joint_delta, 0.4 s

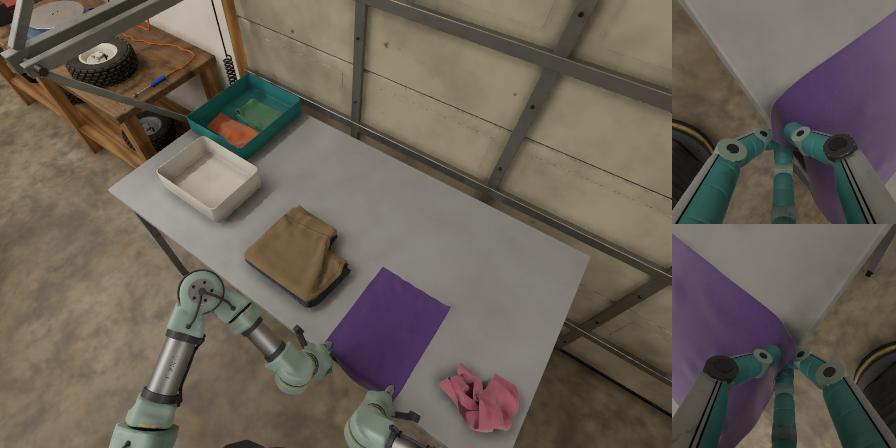R joints 104 24 -117 123 -147 85 83, 500 -87 843, 49 0 -87, -87 -1 -49, 0, tips 0 -12 148, 4 3 149, -5 3 149. L joints 110 25 -125 125 -144 77 89, 498 111 845, 49 1 -87, 87 0 49, 1, tips 0 8 148, 1 -6 146, -9 -5 148. Torso joints 273. Base. Camera 278 -92 1959, 45 34 -83, 59 -81 0

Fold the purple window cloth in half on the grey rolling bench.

R539508541404642470369502t500512494i484490490m516490489 L536512534414646463371499t500487493i491510492m514509491 B500500500
